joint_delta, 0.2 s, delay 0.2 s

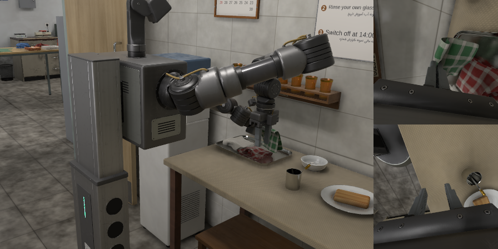R joints 119 43 -118 131 -71 11 86, 414 -284 212, 0 0 -100, 100 -1 0, 40. L joints 72 -1 -93 67 -18 -62 17, 737 -67 139, 89 -8 -45, -45 5 -89, 2. Torso joints 699. Base. Camera -636 -1086 689, 61 73 -31, 77 -64 2

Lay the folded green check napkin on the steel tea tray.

L498442488367534550488498 B500500500
